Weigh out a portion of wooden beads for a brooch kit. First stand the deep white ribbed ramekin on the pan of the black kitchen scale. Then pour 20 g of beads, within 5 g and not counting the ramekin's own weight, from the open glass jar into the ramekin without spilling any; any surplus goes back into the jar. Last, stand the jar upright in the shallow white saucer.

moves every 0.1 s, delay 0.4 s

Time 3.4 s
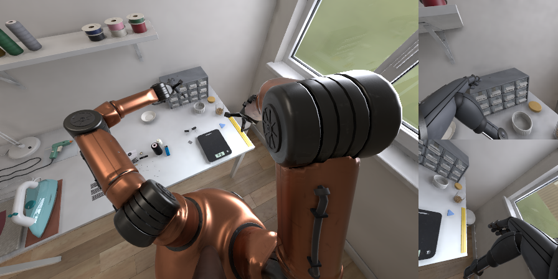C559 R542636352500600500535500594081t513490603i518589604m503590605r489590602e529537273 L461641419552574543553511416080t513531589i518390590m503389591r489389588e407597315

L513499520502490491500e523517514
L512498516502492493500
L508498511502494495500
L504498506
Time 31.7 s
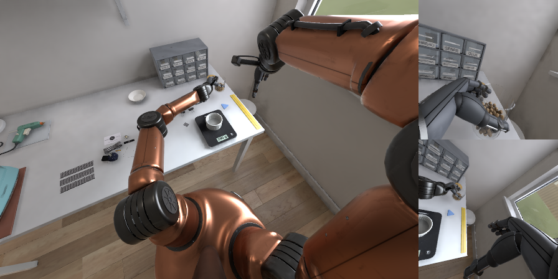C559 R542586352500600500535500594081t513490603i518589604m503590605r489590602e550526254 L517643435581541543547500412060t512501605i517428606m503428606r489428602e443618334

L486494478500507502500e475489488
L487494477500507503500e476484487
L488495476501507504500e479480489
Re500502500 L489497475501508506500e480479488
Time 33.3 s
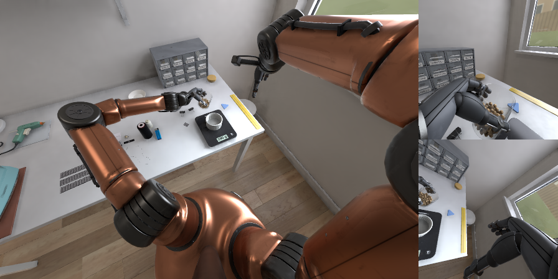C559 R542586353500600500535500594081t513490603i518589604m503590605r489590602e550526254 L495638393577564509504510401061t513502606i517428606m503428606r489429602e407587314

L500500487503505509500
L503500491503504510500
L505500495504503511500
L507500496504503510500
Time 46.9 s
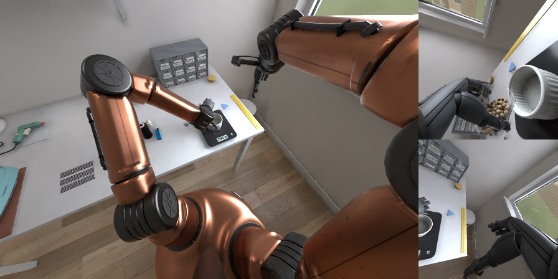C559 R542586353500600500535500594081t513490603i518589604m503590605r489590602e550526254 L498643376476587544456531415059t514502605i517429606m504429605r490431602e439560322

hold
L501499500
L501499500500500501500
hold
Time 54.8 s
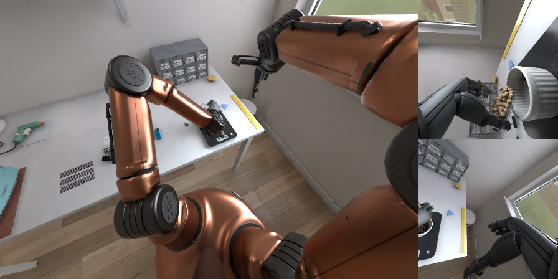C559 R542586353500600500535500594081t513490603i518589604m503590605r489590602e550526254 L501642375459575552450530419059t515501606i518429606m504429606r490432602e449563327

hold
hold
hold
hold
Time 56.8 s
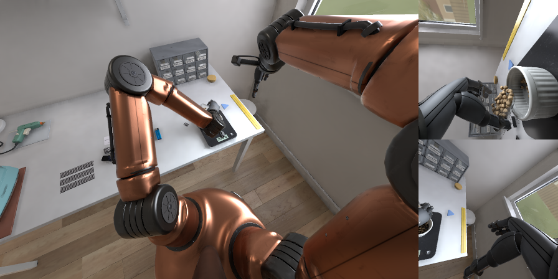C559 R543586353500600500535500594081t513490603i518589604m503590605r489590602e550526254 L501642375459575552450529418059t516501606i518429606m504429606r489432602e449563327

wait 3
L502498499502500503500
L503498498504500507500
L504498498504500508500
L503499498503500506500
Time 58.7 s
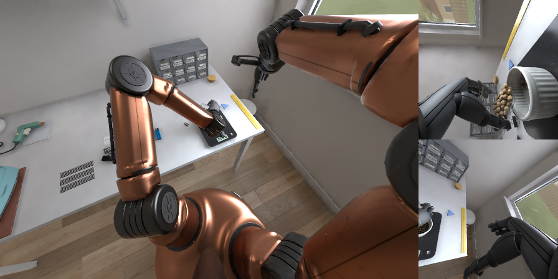C559 R543586352500600500535500594081t513490603i518589604m503590605r489590602e550526254 L501642375458574552450529419059t516501606i518429606m504429606r489432602e450563327

hold
hold
hold
hold
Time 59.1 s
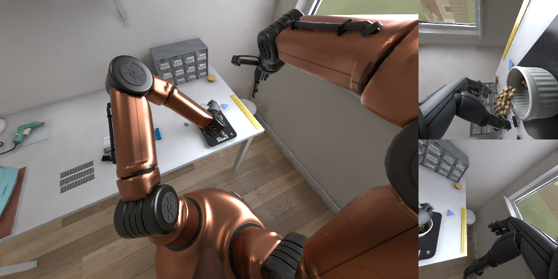C559 R542586353500600500535500594081t513490603i518589604m503590605r489590602e550526254 L501642375458574552450529419059t516501606i518429606m504429606r489432602e449563327

hold
hold
hold
hold
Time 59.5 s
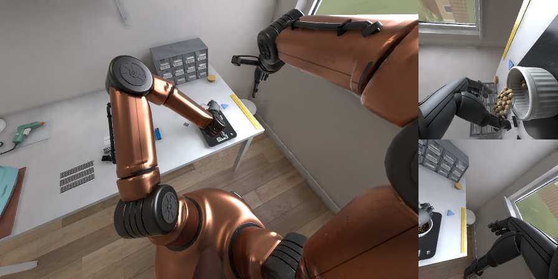C559 R542586353500600500535500594081t513490603i518589604m503590605r489590602e550526254 L501642375458574552450529419059t516501606i518429606m504429606r489432602e449563327

Lt496468499
hold
L500499500500500499500
L499498500500500498500
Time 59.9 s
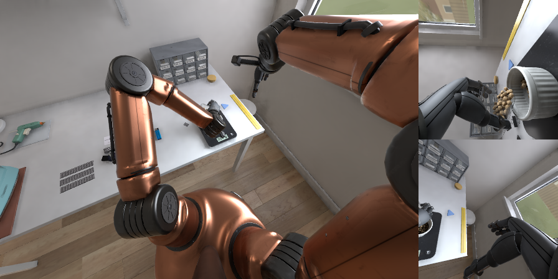C559 R542586353500600500535500594081t513490603i518589604m503590605r489590602e550526254 L501642375458574552450529419059t516501606i518429606m504429606r489432602e449563327

L498498501499500498500
L498498501498500497500
L498498501498500495500
L498498500497500494500
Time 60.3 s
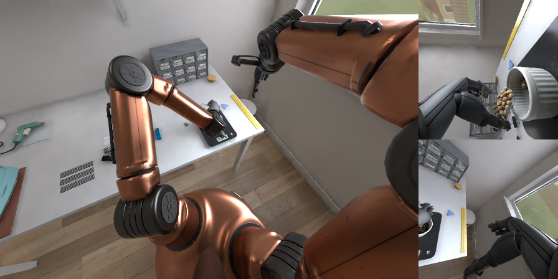C559 R542586353500600500535500594081t513490603i518589604m503590605r489590602e550526254 L501642375459575552450530419059t515501606i518429606m504429606r489432602e449563327

L497498500496500493500
L497498501496500492500
L496498502496500491500
L496498502496500491500
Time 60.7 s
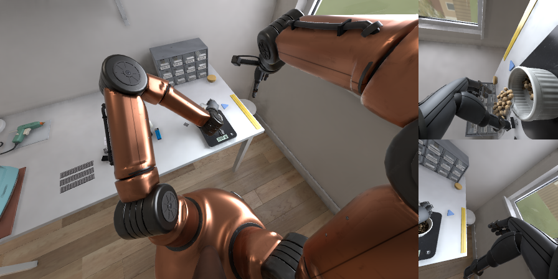C559 R542586353500600500535500594081t513490603i518589604m503590605r489590602e550526254 L500642375463578550452530418059t515501606i518429606m504429606r489432602e447562325

L496497502495500490500
L495497502495500489500e482499492
L495497502495500489500
L495498502494500489500
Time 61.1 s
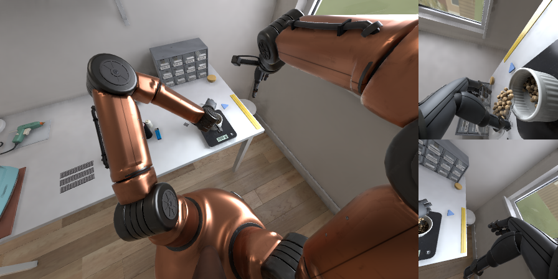C559 R542586352500600500535500594081t513490603i518589604m503590605r489590602e550526254 L499642376474586545456531416059t515501606i518429606m504429606r489432602e442560323

L496498501494500488500
L496498501495500488500
L496498502495500488500t499468499m500515496r501505500
L496497502494500488500
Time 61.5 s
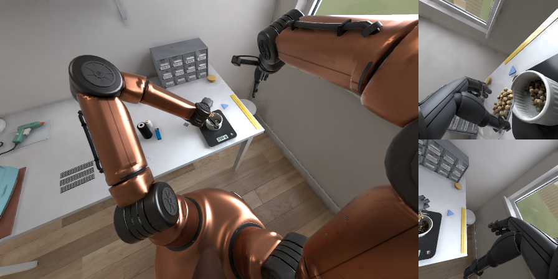C559 R543586352500600500535500594081t513490603i518589604m503590605r489590602e550526254 L498641377488592537461530413059t514501606i518429606m503429606r489432602e435559320

L496498501494500488500
L496498501495500488500
L496498501495500489500
L496498502495500490500
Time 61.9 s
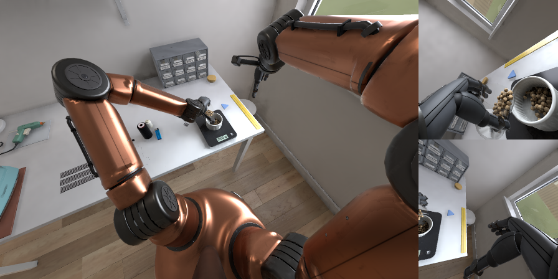C559 R542586352500600500535500594081t513490603i518589604m503590605r489590602e550526254 L497641377506596529466529410059t514501606i518429606m503429606r489432602e428559316

L496499501495500490500e486510496
L497499501496500491500
L497498501496500492500
L498497501497500493500
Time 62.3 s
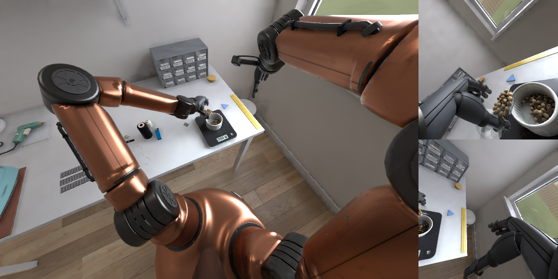C559 R543586352500600500535500594081t513490603i518589604m503590605r489590602e550526254 L495640378522595520471526408059t515501606i517429606m503429606r490432603e422560313

L498497501497500494500
L498498501498500494500
L498499501498500495500
L499499500
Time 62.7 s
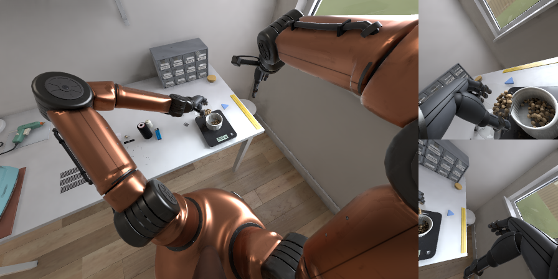C559 R542586352500600500535500594081t513490603i518589604m503590605r489590602e550526254 L494640378535593514475524406059t515501606i517429606m503429606r490432603e417564312

L500499499499500498500
L500498499
hold
Lt500468499r500505499
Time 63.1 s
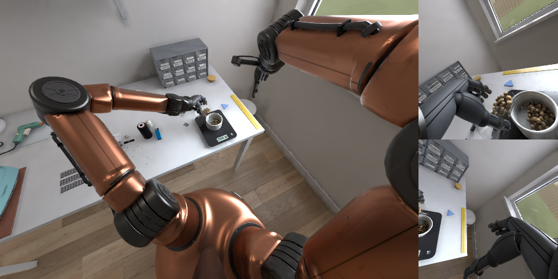C559 R543586352500600500535500594081t513490603i518589604m503590605r489590602e550526254 L494640379542590511476522405059t515501606i517429606m503429606r490432603e414566311

L500499500
hold
hold
hold
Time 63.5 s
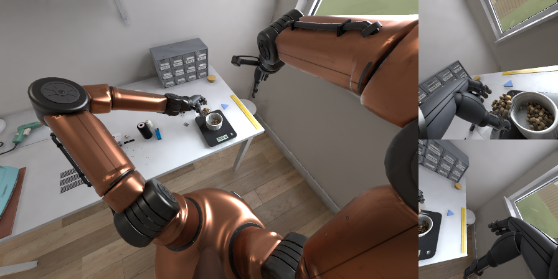C559 R542586353500600500535500594081t513490603i518589604m503590605r489590602e550526254 L494640378543590510477522405059t515501606i517429606m503429606r490432603e414566310

hold
hold
hold
L500498500499500499500
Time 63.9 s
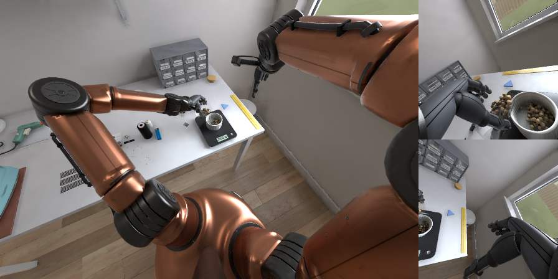C559 R542586353500600500535500594081t513490603i518589604m503590605r489590602e550526254 L494640379543590510477522405059t515501606i517429606m503429606r489432602e414566310

L498497501499499497500
L496496502498498495500
L494496502497498492500
L493495502496497490500
L492493502495497489500
L493493503495497488500
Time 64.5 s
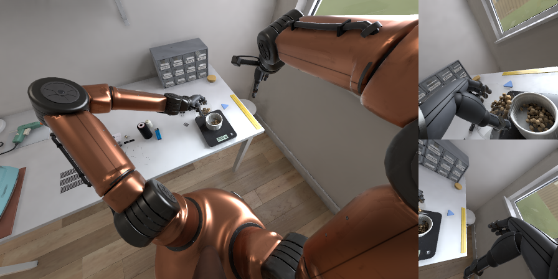C559 R542586353500600500535500594081t513490603i518589604m503590605r489590602e550526254 L494639379545589509478521405059t515501606i517429606m503429606r489432602e413567310

L493493503496497487500
L492494502495496487500
L491494503495496488500
L491494504496496489500
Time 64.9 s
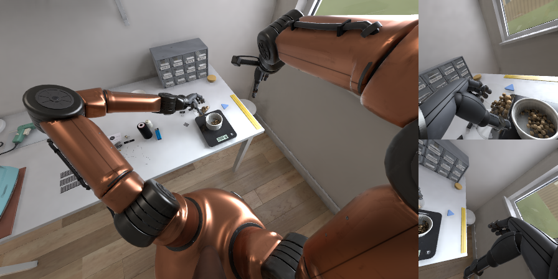C559 R542586352500600500535500594081t513490603i518589604m503590605r489590602e550526254 L491637380557582506484518403059t515501606i517429606m503429606r489432602e409570308

L488495505497496490500
L485496506497494491500
L480496509498492493500
L476497511499491495500
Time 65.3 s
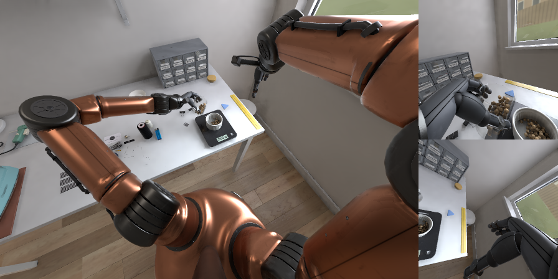C559 R542586353500600500535500594081t513490603i518589604m503590605r489590602e550526254 L488634381571570504493513401059t515501606i517429606m503429606r489432602e404575305

L472498512500490497500
L471498513500490497500
L470498513500490497500
L470498512500489498500
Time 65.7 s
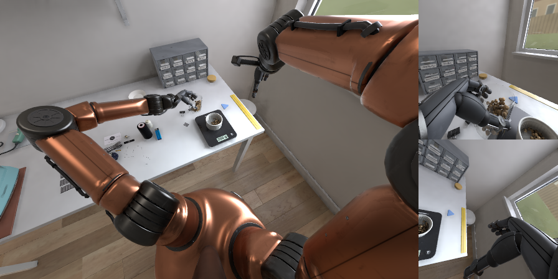C559 R542586353500600500535500594081t513490603i518589604m503590605r489590602e550526254 L482632385579560508503509400059t515501606i517429606m503429606r489432602e399580302

L470498512500489498500
L471497512500490497500
L471497514500489497500e495509494
L470497514500489498500e495510494
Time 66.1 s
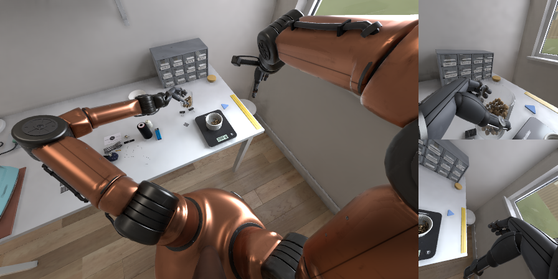C559 R542586353500600500535500594081t513490603i518589604m503590605r489590602e550526254 L469632391580557520519508402059t515501606i517429606m503429606r489432602e395584297

L470497513500490498500
L470497513500489498500
L470497513500489498500
L470498513500490498500
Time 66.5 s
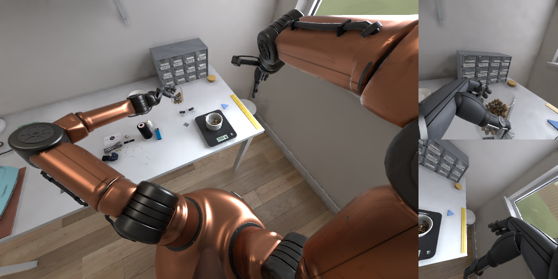C559 R542586353500600500535500594081t513490603i518589604m503590605r489590602e550526254 L456631397578553533535506407059t515501606i517429606m503429606r489432602e393588294

L471499513500490498500
L471500513500490499500
L471500513501491499500
L471500512501491500500t498468499i499513499
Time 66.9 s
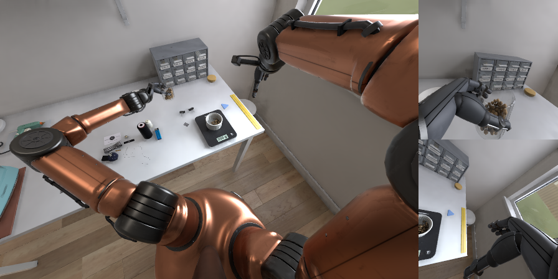C559 R542586353500600500535500594081t513490603i518589604m503590605r489590602e550526254 L443630404573551545550505413059t515501606i517429606m503429606r489432602e391590293

L471500511500491500500
L471500511500491500500e501505503
L471501511500491500500e502506506
L472502511500491500500e502506505
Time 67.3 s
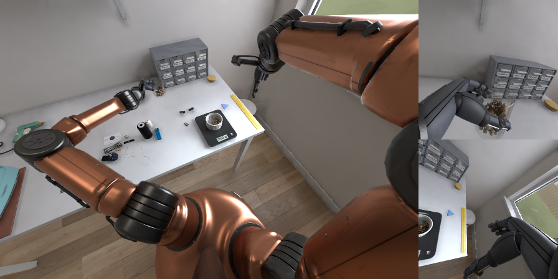C559 R542586353500600500535500594081t513490603i518589604m503590605r489590602e550526254 L429630411567549555562504422059t515501606i517429606m503429606r489432602e391593293

L472501512500491500500e503506506
L471499512500491500500
L471501512500491500500
L470499513500491501500
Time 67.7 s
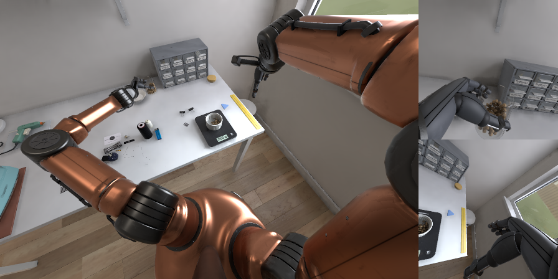C559 R543586353500600500535500594081t513490603i518589604m503590605r489590602e550526254 L416631416559549564572504431059t514501606i516429606m503429606r489432602e392595295

L471502512500492500500
L472503511500492500500
L476508510500493500500
L481513509500494500500
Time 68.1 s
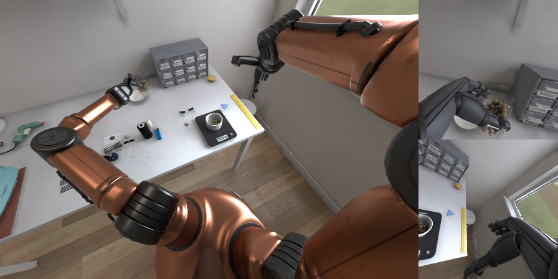C559 R543586352500600500535500594081t513490603i518589604m503590605r489590602e550526254 L403631422550549571581504441059t514501606i516429606m503429606r489432602e394597299

L485519506500495500500
L488522504500496500500
L491520503e505521504
L495515503e505516504
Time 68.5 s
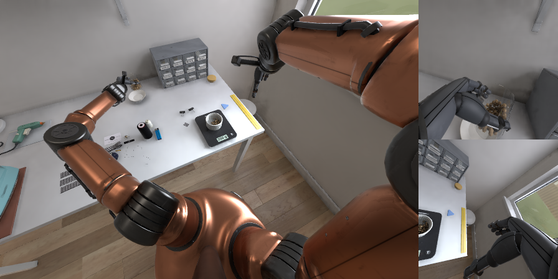C559 R543586353500600500535500594081t513490603i518589604m503590605r489590602e550526254 L391634428541550576587504451059t514501606i516429606m503429606r489432602e397598304

L496508501500499501500e503508502
L498504500
hold
hold
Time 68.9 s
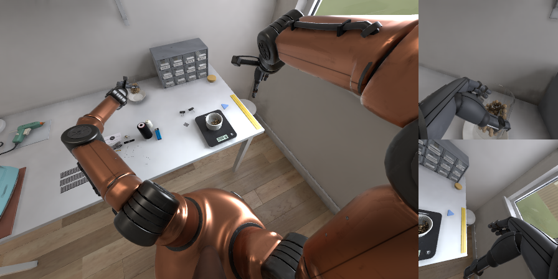C559 R542586352500600500535500594081t513490603i518589604m503590605r489590602e550526254 L385643430537550578589503455059t514501606i516429606m503429606r489432602e400607308

hold
hold
hold
hold
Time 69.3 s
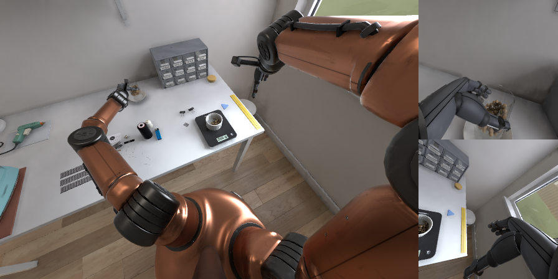C559 R543586352500600500535500594081t513490603i518589604m503590605r489590602e550526254 L384646431536550579590504456059t514501606i516429606m503429606r489432602e401609309

hold
L500500500
L500502500501500500500
L500504499
L500504499
L501504499500500501500
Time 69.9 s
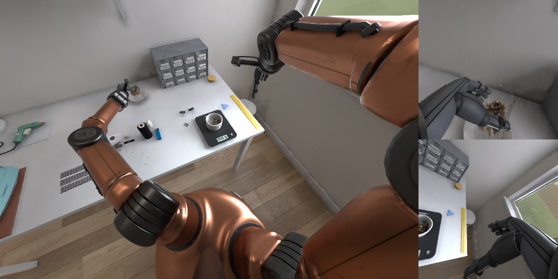C559 R543586352500600500535500594081t513490603i518589604m503590605r489590602e550526254 L384646431536550579590504456059t514501606i516429606m503429606r489432602e401609309

L501504499
L500505499
L500505500
L501504500501500501500
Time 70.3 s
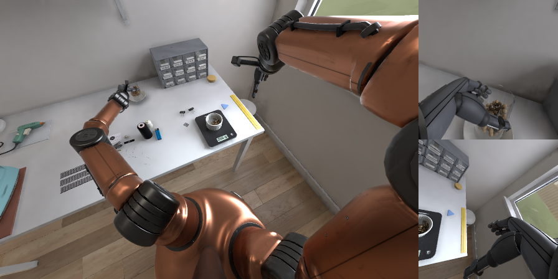C559 R543586352500600500535500594081t513490603i518589604m503590605r489590602e550526254 L384648431536550579590504456059t514501606i516429606m503429606r489432602e401611309

L501503500
L500503499
L500502499
L500501499
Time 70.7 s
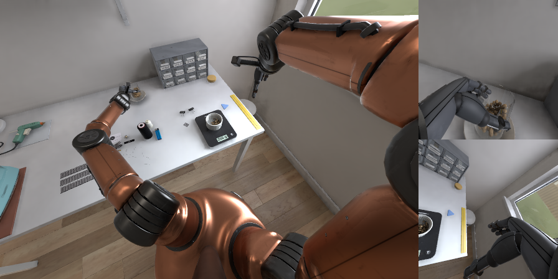C559 R543586353500600500535500594081t513490603i518589604m503590605r489590602e550526254 L384651431536550579590505456059t514501606i516429606m503429606r489432602e402613309

L500501499
hold
L500500500
hold
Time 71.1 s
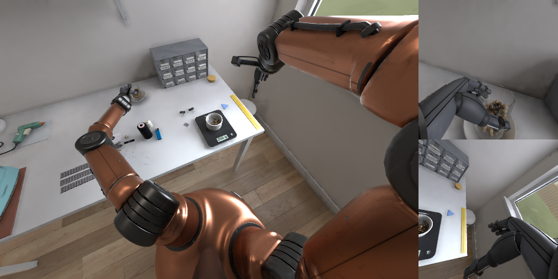C559 R543586352500600500535500594081t513490603i518589604m503590605r489590602e550526254 L384653431535550579590507456059t514501606i516429606m503429606r489432602e402616309

hold
L500500499
hold
L500500500
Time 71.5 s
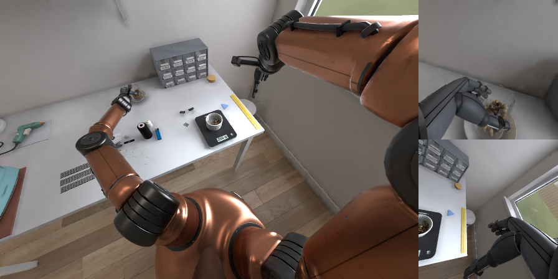C559 R543586353500600500535500594081t513490603i518589604m503590605r489590602e550526254 L384653431535550579590506456059t514501606i516429606m503429606r489432602e402616309

L500500500
L501501500
hold
hold
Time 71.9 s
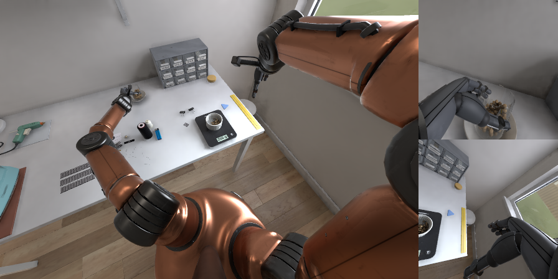C559 R543586353500600500535500594081t513490603i518589604m503590605r489590602e550526254 L384654431535550579590506456059t514501606i516429606m503429606r489432602e402617309

L500501500t500476500i501510499m501511497r500503500
Lt500492501i500503500m500504500r500501500
Lt500501500i500499500m500499500r500499500
Lt499503500i499497500m500497500r500497500
Lt499504499i499495500m500495500r500495500
Lt498514494i500479496m500477497r500478498
Lt499522487i501477494m500476495r501478497
Lt498518490
Lt499505497r500489496
